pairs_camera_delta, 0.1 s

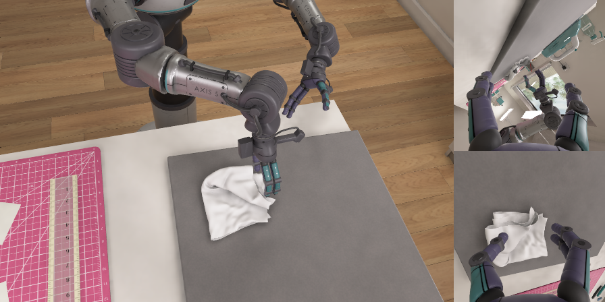R 66 49 678, 7 75 66, 32 61 -73, 52, tips 0 -32 96, 8 32 97, -8 31 97. L 163 -86 791, -29 91 -30, 64 -5 -77, 83, tips 0 50 95, 8 -49 96, -8 -49 96. Camera 1510, 3 -58 -82

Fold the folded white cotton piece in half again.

R: position x=-1 y=-11 z=+1 rotation rx=-2.2 ry=+3.4 rz=+5.5 grip=+1 thumb thumb_x=+0 thumb_y=+0 thumb_z=+0 index index_x=+0 index_y=+1 index_z=+0 middle middle_x=+0 middle_y=+0 middle_z=+0 | L: position x=+0 y=+0 z=+0 thumb thumb_x=+0 thumb_y=+0 thumb_z=+0 index index_x=+0 index_y=+0 index_z=+0 middle middle_x=+0 middle_y=+0 middle_z=+0
